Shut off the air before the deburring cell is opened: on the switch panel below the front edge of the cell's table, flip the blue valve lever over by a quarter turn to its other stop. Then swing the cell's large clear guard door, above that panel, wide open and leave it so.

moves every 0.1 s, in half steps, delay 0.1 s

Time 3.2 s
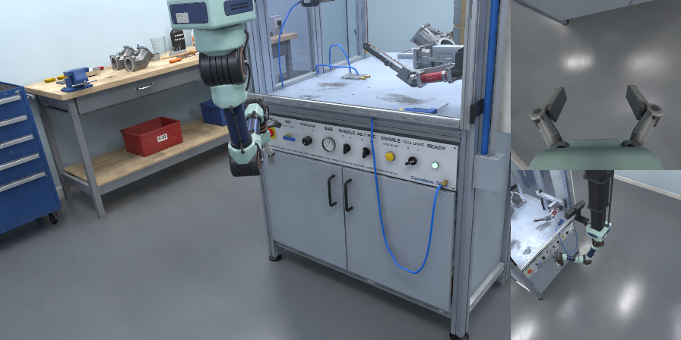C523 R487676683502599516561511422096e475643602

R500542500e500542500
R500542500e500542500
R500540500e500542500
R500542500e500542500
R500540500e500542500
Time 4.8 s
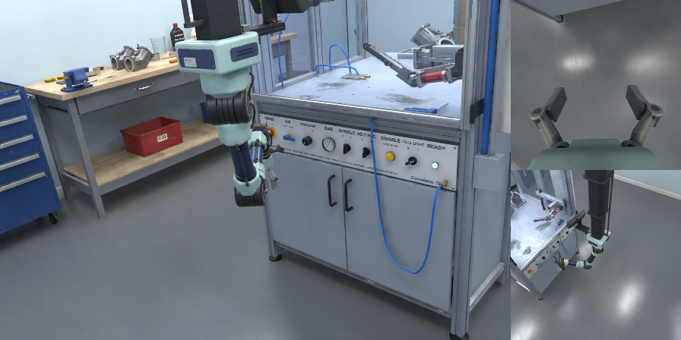C523 R487701683502599516561512422096e475670603

hold
R503498506504504500500
R505496512512508499500
R508492519518514498500
R510488525524518498500
R513486531530522497500
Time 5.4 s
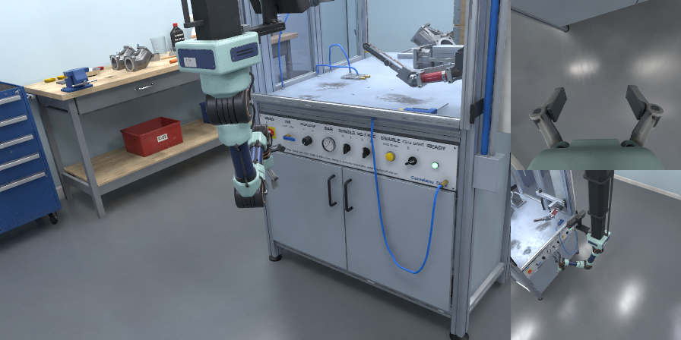C523 R489699686504597525556518419096e475671601

R513484531532524497500
R513484533532524497500
R513484533532524497500
R513482533532524497500
R513482533532524497492
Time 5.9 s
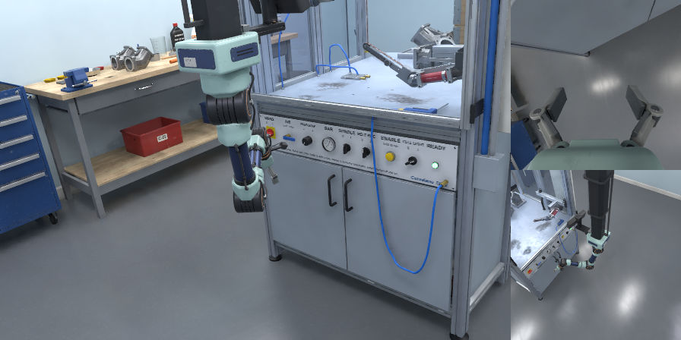C523 R492695695514586548539540417096e474672596

R513484531532522497500
R513484531532522497485
R513482531534524495500
R513482531534524495493
R513482531532524497500
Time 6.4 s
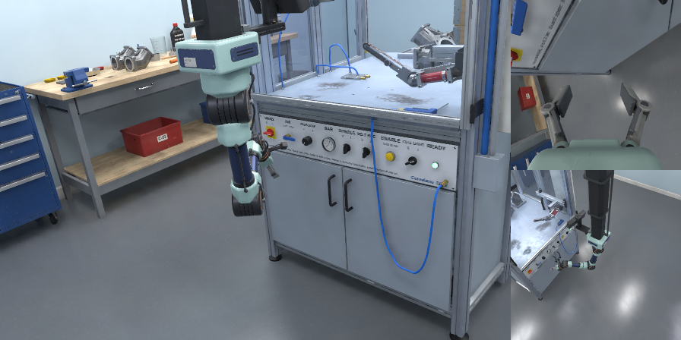C523 R496691703529570566523562425079e472673592

R513484531532524497491
R513482533532524497500
R513482531532522497492
R513482531532522495500
R513482531532524495492
